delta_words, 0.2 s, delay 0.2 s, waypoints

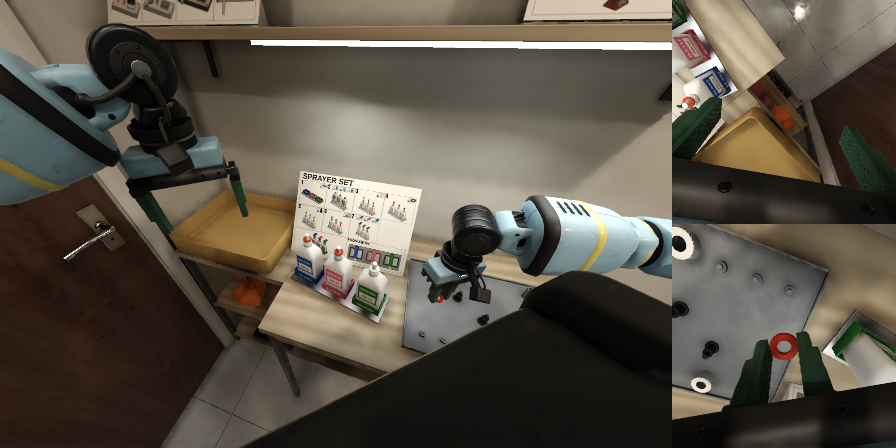R 246 474 298, 0 100 0, -97 0 -25, 24. L -219 234 296, 0 100 0, -93 0 -37, 110. Base. Camera 639, 0 65 76, 100 0 0

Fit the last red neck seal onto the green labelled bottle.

R left 90 up 48 away 52 tipaway 0 close 6 L up 1 tipaway 0 B500500500
